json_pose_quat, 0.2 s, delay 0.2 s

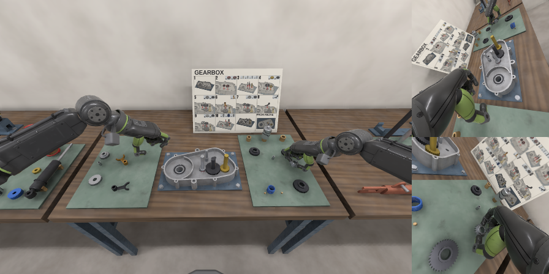R 504 -348 22, -3 -2 -100, 83 55 -4, 13, tips 17 27 106, 18 66 108, 6 44 65, -10 41 58, -22 42 52. L 488 179 120, 0 0 -100, -51 86 0, 29, tips 16 -16 107, 16 -77 108, 6 -43 74, -10 -40 66, -21 -39 59. Base. Head 0 43. Camera 105 -1 546, 73 0 -68, 0 -100 0
{"right": {"position": [0.504, -0.348, 0.022], "rotation": [0.010, -0.474, -0.880, 0.018], "gripper": 0.013, "thumb": [0.017, 0.027, 0.106], "index": [0.018, 0.066, 0.108], "middle": [0.006, 0.044, 0.065], "ring": [-0.010, 0.041, 0.058], "little": [-0.022, 0.042, 0.052]}, "left": {"position": [0.488, 0.179, 0.120], "rotation": [0.001, 0.263, -0.965, -0.001], "gripper": 0.029, "thumb": [0.016, -0.016, 0.107], "index": [0.016, -0.077, 0.108], "middle": [0.006, -0.043, 0.074], "ring": [-0.010, -0.040, 0.066], "little": [-0.021, -0.039, 0.059]}, "base": [0.000, 0.000, 0.000], "head": [-0.001, 0.751]}

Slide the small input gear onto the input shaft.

{"right": {"position": [0.502, -0.329, 0.076], "rotation": [0.009, -0.475, -0.880, 0.018], "gripper": 0.009, "thumb": [0.017, 0.028, 0.105], "index": [0.018, 0.062, 0.106], "ring": [-0.011, 0.041, 0.058], "little": [-0.021, 0.042, 0.052]}, "left": {"position": [0.488, 0.180, 0.120], "rotation": [0.001, 0.263, -0.965, 0.000], "middle": [0.006, -0.043, 0.075]}, "head": [0.001, 0.751]}
